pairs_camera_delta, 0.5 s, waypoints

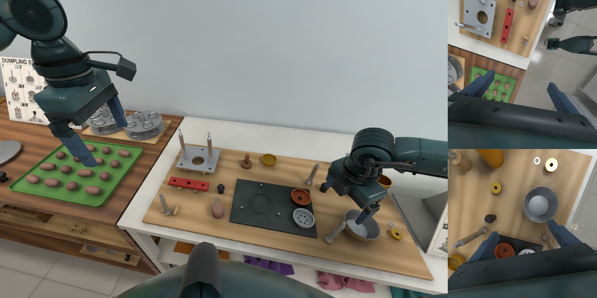R 324 140 498, 21 68 70, 28 65 -71, 102. L -235 -20 371, 0 73 69, -8 68 -73, 110. Base. Camera 540, 0 -73 -68

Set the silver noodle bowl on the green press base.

R: position x=+50 y=+29 z=-19 rotation rx=-0.4 ry=+33.0 rz=+20.8 | L: position x=+0 y=+0 z=+0 | base forward=+0 left=+0 turn_left=+0.0
